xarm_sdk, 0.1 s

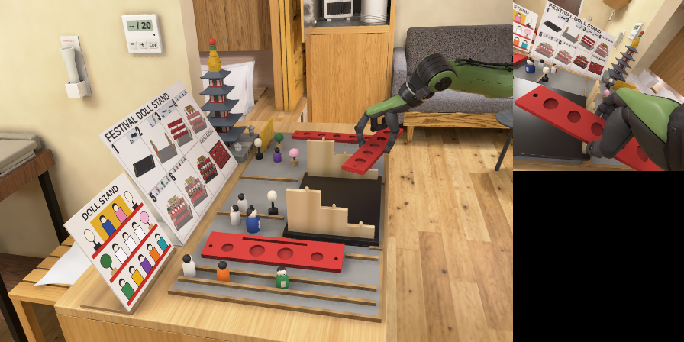R 364 -272 123, 14 9 -99, 86 -51 7, 48, tips 15 15 124, 24 77 125, 6 78 125, -10 43 56. Base. Camera 578 783 592, 7 -89 -45, -100 -5 -7
arm.set_servo_cartesian([363.9, -272.3, 123.5, 175.8, -8.5, 59.7])
arm.set_gripper_position(421)
arm.move_thumb(14.6, 15.1, 124.4)
arm.move_index(23.8, 77.5, 125.4)
arm.move_middle(5.9, 77.8, 125.1)
arm.move_ring(-10.1, 43.1, 56.2)
base.move(0.0, 0.0, 0.0)

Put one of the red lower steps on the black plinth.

arm.set_servo_cartesian([341.9, -258.8, 101.1, 179.0, -7.2, 60.9])
arm.set_gripper_position(292)
arm.move_thumb(18.3, 56.9, 110.4)
arm.move_index(21.5, 56.2, 121.1)
arm.move_middle(5.2, 57.9, 118.9)
arm.move_ring(-10.1, 42.3, 56.7)
